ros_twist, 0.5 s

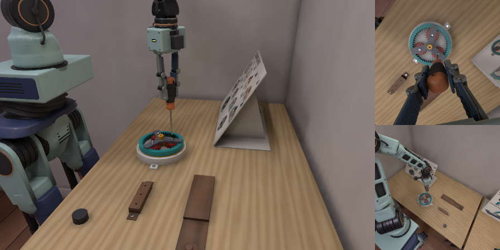R 396 66 217, 0 0 -100, 51 86 1, 31. Base. Camera 600 -701 466, -17 89 -42, 98 19 -1

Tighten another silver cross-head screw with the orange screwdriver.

twist: {linear: {x: 0.008, y: 0.001, z: 0.002}, angular: {x: 0.01, y: 0.01, z: -2.04}}
gripper: {position: 0.020}
cmd_vel: {linear: {x: 0.000, y: 0.000}, angular: {z: 0.000}}
